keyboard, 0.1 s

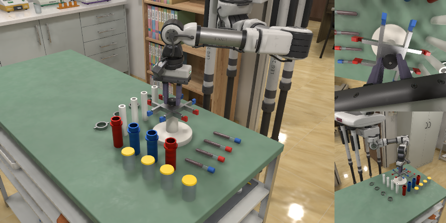R 14 470 891, 0 100 0, -95 0 31, 29. Base. Camera 608, 0 50 87, 100 0 0

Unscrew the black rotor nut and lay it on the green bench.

> a1 s1 q11 x4
